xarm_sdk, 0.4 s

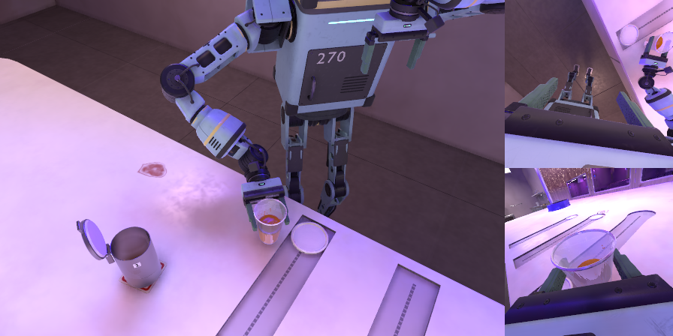R 529 -342 95, 98 4 -21, 4 -100 -1, 77. L 365 -27 432, 0 0 -100, 0 -100 0, 110. Camera 1053 -491 857, -69 13 -71, 19 98 0
right.set_servo_cartesian([528.5, -342.1, 94.5, -177.7, -78.0, -0.1])
right.set_gripper_position(597)
left.set_servo_cartesian([364.6, -26.6, 432.3, -180.0, 0.0, 0.0])
left.set_gripper_position(850)

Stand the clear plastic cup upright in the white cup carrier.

right.set_servo_cartesian([531.8, -315.3, 103.6, -178.1, -77.9, 1.8])
right.set_gripper_position(575)
left.set_servo_cartesian([364.3, -26.5, 432.4, -180.0, 0.0, 0.0])
